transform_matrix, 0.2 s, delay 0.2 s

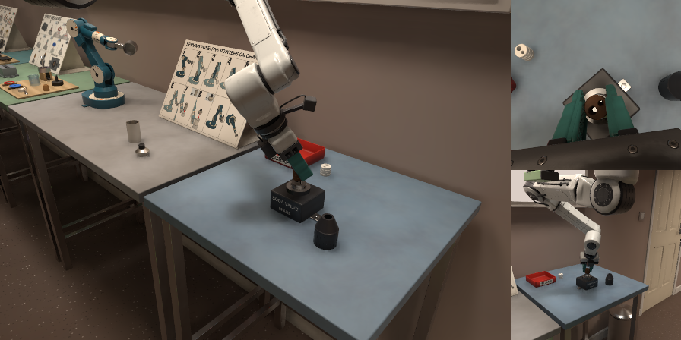R 687 -224 100, 47 -29 -84, -53 -85 0, 27. Base. Camera 65 -664 484, 65 61 -46, 69 -73 1
matrix: 0.707 -0.531 0.467 0.687 -0.445 -0.847 -0.290 -0.224 0.549 -0.003 -0.836 0.100; gripper: 0.027
base: 0.000 0.000 0.000

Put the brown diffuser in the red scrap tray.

matrix: 0.747 -0.460 0.480 0.725 -0.385 -0.888 -0.251 -0.193 0.542 0.003 -0.841 0.132; gripper: 0.000
